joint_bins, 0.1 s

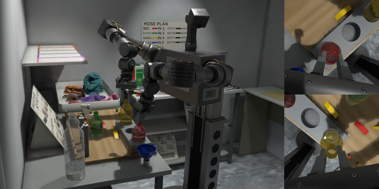R joints 123 22 -114 138 -60 11 -20, 373 -157 201, 3 2 -100, 68 -74 0, 27. L joints 101 23 -97 129 -68 -5 128, 423 71 164, 12 -28 -95, -92 -38 0, 27. Torso joints 739. Base. Camera 1110 1188 695, -51 -81 -29, -85 53 2

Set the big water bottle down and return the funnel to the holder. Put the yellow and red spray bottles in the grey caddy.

127 128 127 128 128 126 128 49 127 128 127 127 128 127 127 49 128 128 128 128
